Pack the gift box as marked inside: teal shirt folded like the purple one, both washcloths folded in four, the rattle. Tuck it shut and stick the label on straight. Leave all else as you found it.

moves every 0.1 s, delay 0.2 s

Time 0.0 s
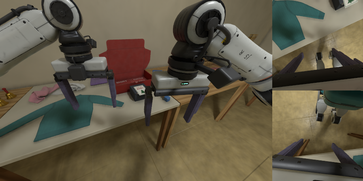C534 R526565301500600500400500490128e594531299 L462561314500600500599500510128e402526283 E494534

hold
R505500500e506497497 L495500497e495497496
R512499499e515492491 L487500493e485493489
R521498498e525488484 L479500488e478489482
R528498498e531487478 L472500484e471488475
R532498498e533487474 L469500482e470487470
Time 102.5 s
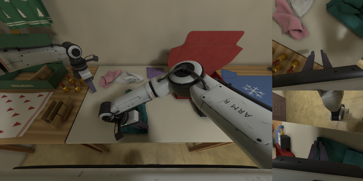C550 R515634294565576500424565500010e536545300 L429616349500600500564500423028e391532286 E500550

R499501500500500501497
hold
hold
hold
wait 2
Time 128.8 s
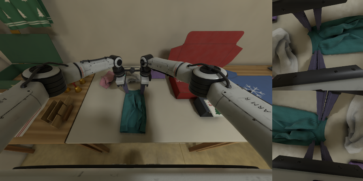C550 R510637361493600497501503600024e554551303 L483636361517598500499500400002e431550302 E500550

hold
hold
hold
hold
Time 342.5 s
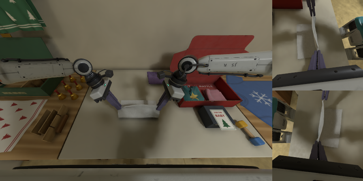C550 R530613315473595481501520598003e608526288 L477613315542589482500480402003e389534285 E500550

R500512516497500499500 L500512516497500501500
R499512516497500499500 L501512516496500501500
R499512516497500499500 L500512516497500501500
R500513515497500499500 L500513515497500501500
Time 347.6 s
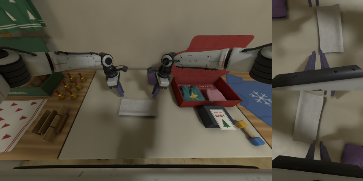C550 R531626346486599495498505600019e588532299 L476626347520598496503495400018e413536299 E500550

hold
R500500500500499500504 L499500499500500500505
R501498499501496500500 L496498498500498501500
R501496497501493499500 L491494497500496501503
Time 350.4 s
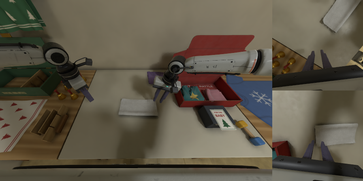C550 R534622331487599500402487517030e601529292 L434606324502600502570500429027e380518272 E500550

R501503495501491501500 L490499492499495501500
R500503497501493501495 L493499494499497501497
L496499497499498501500
R500500500500499500500
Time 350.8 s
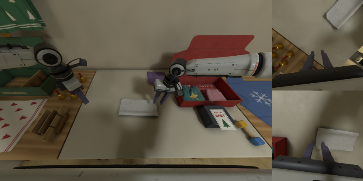C550 R534623329486599500401486501033e603530291 L429605320500600500576500435031e377518269 E500550

R500500500500500500505
R500500500500500500500
hold
hold
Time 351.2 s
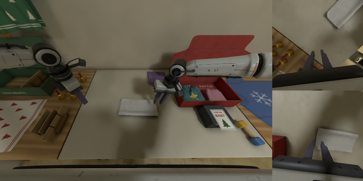C550 R534623329486599500401486500028e603530291 L429605320500600500576500435028e377518269 E500550

R499506501
R497513501500500501504
R497516499
R498515498e496506503
R498515500500501501500e497504502
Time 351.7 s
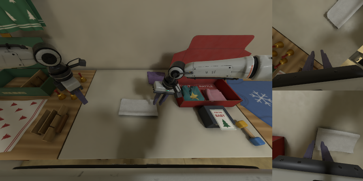C550 R533628329485599500401485500028e602532292 L429605320500600500576500435028e377518269 E500550

R498515500500501501504
R498509500500500500497
R499502500
L500500500
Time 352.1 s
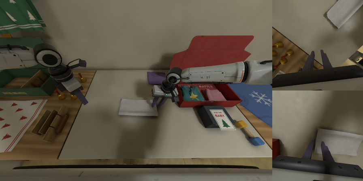C550 R532634329484599500401484501032e600535293 L429606320500600500576500435028e377518269 E500550

R500500500500500500507
R500500500
hold
hold
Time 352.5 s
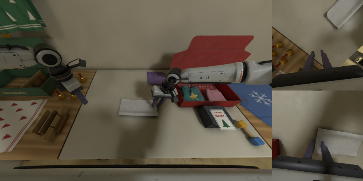C550 R532634329485599500401485501029e600535293 L429606320500600500576500435028e377518269 E500550

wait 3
R500501500
R500503500
R501504500
R501504500
R500505500
R499505500500500501500
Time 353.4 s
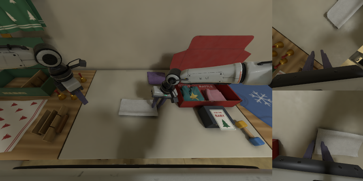C550 R532635329485599500401485501029e600536293 L429606320500600500576500435028e377518269 E500550

R500504500
R501504500
R501505500
R500500500
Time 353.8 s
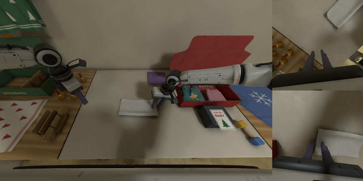C550 R532637329483599500401483501029e600537293 L429606320500600500576500435028e377518269 E500550

hold
hold
hold
hold
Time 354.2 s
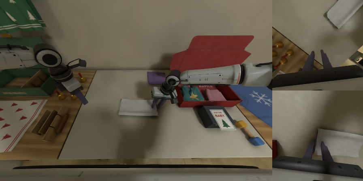C550 R532637329484599500401484501029e600537293 L429606320500600500576500435028e377518269 E500550

hold
R501501500
R501502500
R500503500
hold
R500503500
hold
R500504499500500500496
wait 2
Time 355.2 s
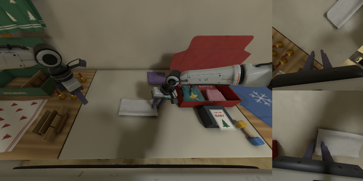C550 R532637329484599500401484501029e600537293 L429606320500600500576500435028e377518269 E500550

R500503500500500500506
R500503500500500500504
R499503499
R499503499499500500504
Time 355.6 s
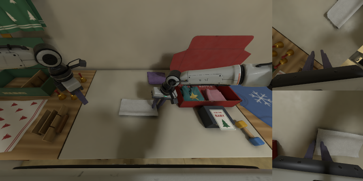C550 R532637329483599500401483501020e600537293 L429606320500600500576500435028e377518269 E500550

hold
R499504499500500499504
R498504499
R499504499500500499504
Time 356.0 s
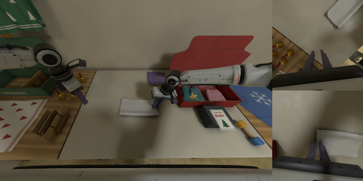C550 R531637329483599500401483501011e600537293 L429606320500600500576500435028e377518269 E500550

R498503499
R499504499499500500490
R498504499
R499504499
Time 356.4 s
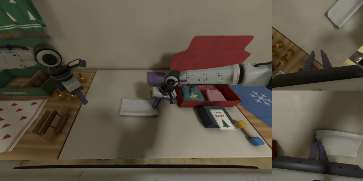C550 R531637329483599501401483501005e599537294 L429606320500600500576500435028e377518269 E500550

R498503499
hold
hold
hold
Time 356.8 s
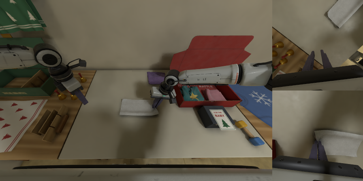C550 R530636329484599500401484501005e599537294 L429606320500600500576500435028e377518269 E500550

hold
R498499499500500498500
R496498499500500497500
R493495499499500495500
R492490499499500494500
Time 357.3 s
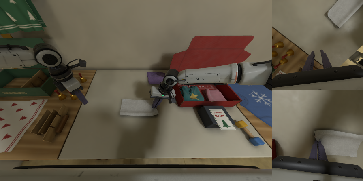C550 R530636329486599500401486501005e597536295 L429606320500600500576500435028e377518269 E500550

R492488500500500494500
R493488500500500495500
R493488500500500495500
R492489500500500495500
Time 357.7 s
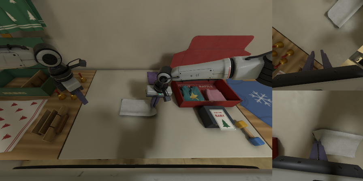C550 R526631328494600500400494501005e591532298 L429606320500600500576500435028e377518269 E500550

R491489501500500495500
R491489501500500495500
R492490500500500495500
R493491500500500496500
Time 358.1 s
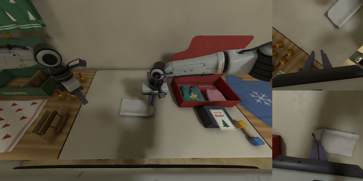C550 R523626328502600500400502501005e584529300 L429606320500600500576500435028e377518269 E500550

R495493500500500497500
R496496500500500498500
hold
hold
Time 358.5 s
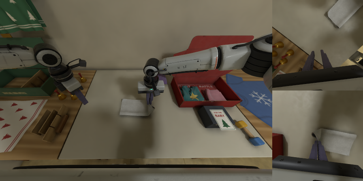C550 R520623329506600500400506501005e580528301 L429606320500600500576500435028e377518269 E500550

R500500500
hold
R500499500500500499500
R498497500500500497500
R496493501500500495500
R493490501500500493500
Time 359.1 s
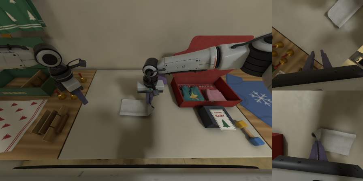C550 R520623329507600500400507501005e578527302 L429606320500600500576500435028e377518269 E500550

R490488501500500492500
R488488501500500491500
R487489501500500490500
R486491500500500491500
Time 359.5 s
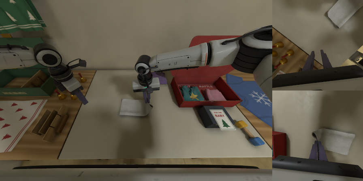C550 R516618329518598500402518501005e568525303 L429606320500600500576500435028e377518269 E500550

R485492500500500491500
R484493501500500491500
R482494500500500492500
R481497499
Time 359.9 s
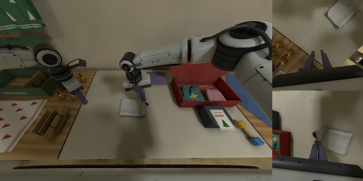C550 R510614329531595499405531501005e552525303 L429606320500600500576500435028e377518269 E500550

R481501499
R481505500501500501500
R480508501501500503500
R480510501500500504500
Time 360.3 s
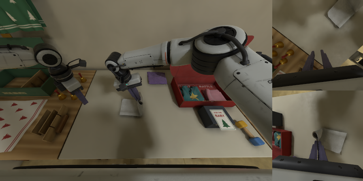C550 R502614329536593499407536501005e542527302 L429606320500600500576500435028e377518269 E500550

R481510501500500503500
R482511501500500504500
R482513500501500505500
R483514501501500506500
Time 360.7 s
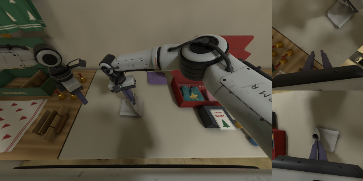C550 R493618329531595499405531501005e537532301 L429606320500600500576500435028e377518269 E500550

R484515501500500506500
R485516500500500506500
R485516500500500507500
R485514500501500507500
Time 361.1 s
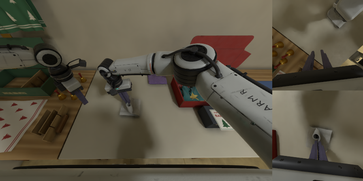C550 R486624329523597499403523501005e535536300 L429606320500600500576500435028e377518269 E500550

R486512500501500507500
R489509500500500506500
R493506501500500505500
R496503501
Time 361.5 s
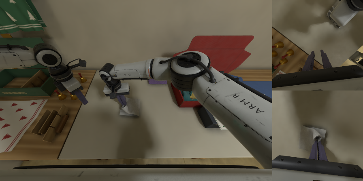C550 R480630329514599500401514501005e535540300 L429606320500600500576500435028e377518269 E500550

hold
R499500500500500501500
R500500500
hold
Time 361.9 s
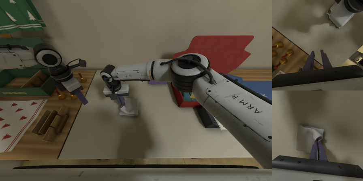C550 R478631329511599500401511501005e536540300 L429606320500600500576500435028e377518269 E500550

hold
R500500500499500500514
R500500500499500500511
hold
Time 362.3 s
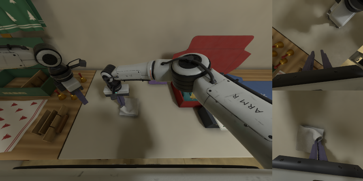C550 R478631330510599500401510501005e536540300 L429606320500600500576500435028e377518269 E500550

hold
hold
hold
hold
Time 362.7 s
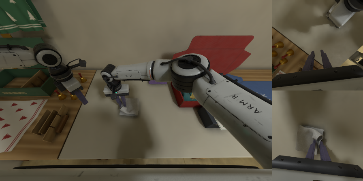C550 R478631329510599499401510501016e536540300 L429606320500600500576500435028e377518269 E500550

hold
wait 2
R498500499501500502504
R496500497501499505500
R494500495501499507500e514493504
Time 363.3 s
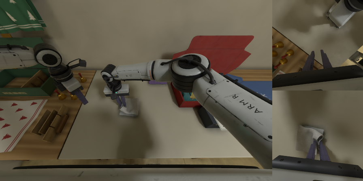C550 R478631329509600500400509501016e537540300 L429606320500600500576500435028e377518269 E500550

R491500495500500508500
R487501496500500509500
R486501497500500509500
R490499499500500507500
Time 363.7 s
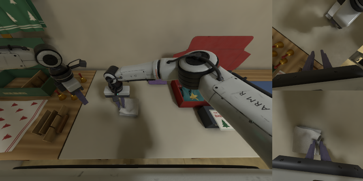C550 R474632327497600501400497500020e542539302 L429606320500600500576500435028e377518269 E500550

R495497500500500505504
R497494500500500503500
R498491500500500503500
R499489500
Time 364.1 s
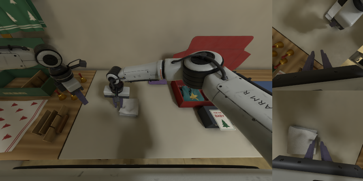C550 R471631327489599501401489500024e545539303 L429606320500600500576500435028e377518269 E500550

R500488500500500502500
R500490500
R500493500500500501505
hold
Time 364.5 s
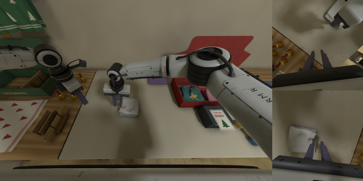C550 R471626327486599501401486500024e548537303 L429606320500600500576500435028e377518269 E500550

R500499500
hold
R500500500500500500497
hold
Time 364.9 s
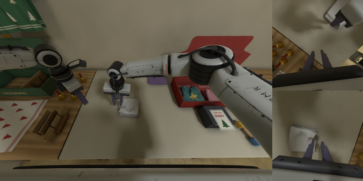C550 R471625327486599501401486500029e548536303 L429606320500600500576500435028e377518269 E500550

hold
R506497501499500501500
R513494502499500503506
R521492503500500505500
R525491502500500507510
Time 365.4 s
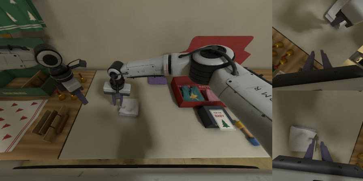C550 R472624327485599500401485500026e552536304 L429606320500600500576500435028e377518269 E500550

R526491502500500507500
R526493501499500507503
R526495500499500506500
R527498500499500506500
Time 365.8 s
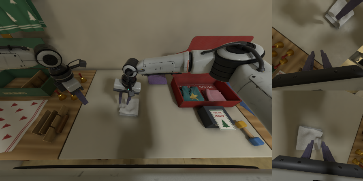C550 R483620328475597501403475500039e570534304 L429606320500600500576500435028e377518269 E500550

R526499501500500506500
R526501502500500505500
R526502502499500505500
R526504501499500505503
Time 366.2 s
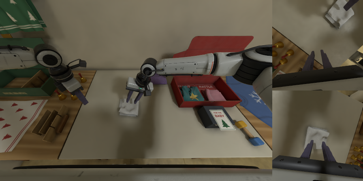C550 R495619329466594501406466500039e586536300 L429606320500600500576500435028e377518269 E500550

R524506501500500505500
R522506500500500504500e523505488
R517506499500500503500e518502490
R512505500500500502500
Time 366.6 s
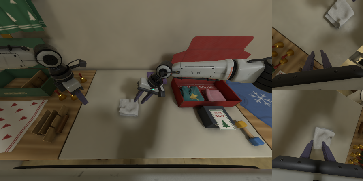C550 R506621329459591500409459501042e598539294 L429606320500600500576500435028e377519269 E500550

R506503500
hold
hold
R497502500500500500500
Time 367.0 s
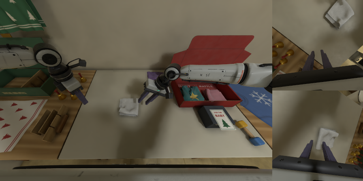C550 R510622329456590500410456501042e601539292 L429605320500600500576500435028e377518269 E500550

R493504500
R491506499
R490507498500500500503
R489508498
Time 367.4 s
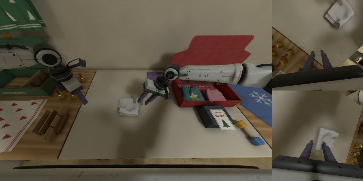C550 R508623329456590500410456501042e599540294 L429605320500600500576500435028e377518269 E500550

R490509499
R492511500
R494512501500500501496
R495511500
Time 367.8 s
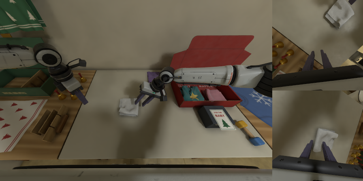C550 R504627328456590500410456501045e596542295 L429606320500600500576500435028e377518269 E500550

R497510500
R498508500500500500506
R499506500
R500504500
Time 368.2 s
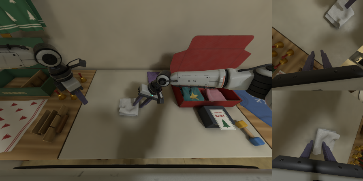C550 R502632328455590500410455501041e594545296 L429605320500600500576500435028e377518269 E500550

hold
R500500500
hold
R500499500500500500503
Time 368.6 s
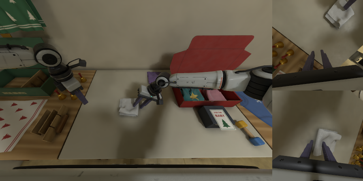C550 R502633328455590500410456501041e594546296 L429605320500600500576500435028e377518269 E500550

R499500501500500500503
R498501501500500500503
R497501500501500499495
R496500500501500499491
R495500501
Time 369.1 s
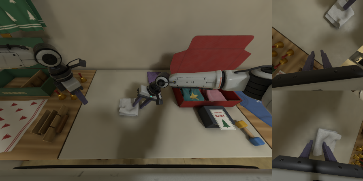C550 R501634328456590500410456500044e593546296 L429605320500600500576500435028e377518269 E500550

R496502501500500500484
R496502500
R497502500500500500490
R497502500500500500490
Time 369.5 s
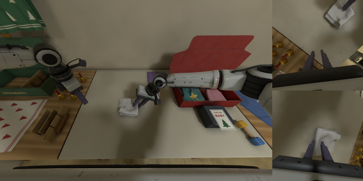C550 R499634329456590501410456500028e591546297 L429605320500600500576500435028e377518269 E500550

R497502500500500500491
R498502500500500500491
R499502500500501500495
R499501500500500500495
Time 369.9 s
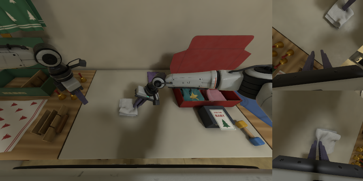C550 R498635329456590500410456500010e590547297 L429605320500600500576500435028e377518269 E500550

R500501500500500500500
hold
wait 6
R499493499
R497484499
